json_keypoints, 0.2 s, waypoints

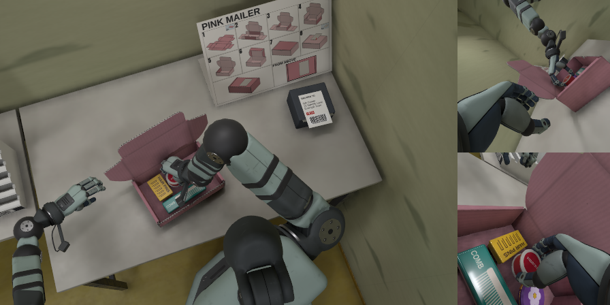R 458 -64 850, -1 9 -100, 99 17 0, 41, tips 13 12 105, 17 65 105, 4 66 105, -11 60 102. L 543 136 920, 3 -59 -81, -3 81 -59, 36, tips 13 -15 104, 17 -64 105, 3 -64 105, -11 -64 102. Base. Camera 75 55 2143, 24 -22 -95, -66 -75 0
{"right": {"points": [459.9, -74.4, 969.2, 428.2, -69.3, 849.6, 487.9, -58.9, 849.6], "thumb": [13.0, 12.2, 104.6], "index": [17.4, 65.1, 105.4], "middle": [3.6, 65.8, 105.4], "ring": [-10.9, 59.6, 101.8]}, "left": {"points": [539.8, 206.7, 1017.6, 542.0, 159.1, 903.9, 543.8, 113.5, 937.1], "thumb": [12.6, -14.6, 104.1], "index": [17.5, -63.6, 105.4], "middle": [3.0, -63.8, 105.5], "ring": [-10.5, -64.3, 102.0]}, "base": [0.0, 0.0, 0.000]}

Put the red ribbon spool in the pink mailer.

{"right": {"points": [459.0, -75.1, 959.5, 434.8, -68.1, 839.9, 480.5, -60.6, 840.0], "thumb": [13.0, 27.1, 102.7], "index": [17.5, 57.1, 104.4], "middle": [4.0, 60.8, 104.5], "ring": [-10.6, 57.2, 101.0]}, "left": {"points": [540.1, 205.3, 1018.6, 542.2, 159.0, 904.5, 543.7, 113.5, 936.6], "thumb": [12.6, -14.1, 104.3], "index": [17.5, -63.5, 105.6], "middle": [2.9, -63.7, 105.5], "ring": [-10.6, -64.1, 102.0]}, "base": [-0.2, 0.2, 0.000]}
